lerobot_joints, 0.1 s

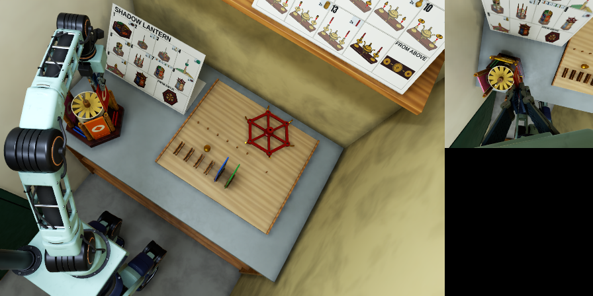R joints -34 26 -4 77 2 77 1, 484 277 313, -1 0 -100, 49 -87 0, 4. Torso joints 376. Base. Camera 156 -275 1321, 34 9 -93, 53 -84 12
{"j1.pos": -33.9, "j2.pos": 25.8, "j3.pos": -3.7, "j4.pos": 77.5, "j5.pos": 1.8, "j6.pos": 77.5, "j7.pos": 0.7, "grip.pos": 3, "t1.pos": 376.0, "forward.pos": 0.0, "left.pos": 0.0, "turn_left.pos": 0.0}

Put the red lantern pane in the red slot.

{"j1.pos": -33.6, "j2.pos": 27.4, "j3.pos": -3.3, "j4.pos": 83.3, "j5.pos": 2.0, "j6.pos": 69.9, "j7.pos": 0.3, "grip.pos": 0, "t1.pos": 376.0, "forward.pos": 0.0, "left.pos": -0.1, "turn_left.pos": 0.0}
